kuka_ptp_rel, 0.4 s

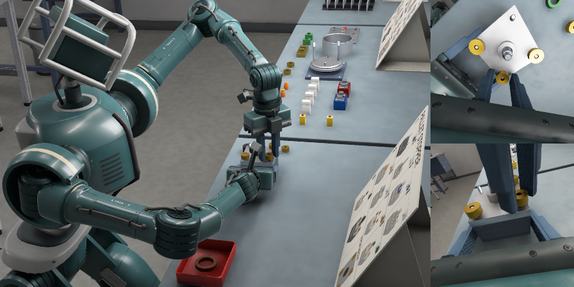R joints 83 11 -102 93 -37 10 -63, 398 218 28, -4 95 -29, 100 5 0, 84. L joints -43 138 46 109 120 -73 2, 428 218 76, 0 0 -100, 73 68 0, 28. Torso joints 280. Base. Camera 798 -1342 943, -28 84 -46, 96 28 -7

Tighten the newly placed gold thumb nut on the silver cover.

R: PTP_REL {A1 0.32, A2 0.05, A3 -0.02, A4 0.16, A5 0.10, A6 -0.03, A7 0.21}
R: GRIP(73.9)
L: PTP_REL {A1 0.23, A2 0.09, A3 0.07, A4 0.13, A5 -0.01, A6 -0.23, A7 50.15}
SET_torso({t1 -2.0})
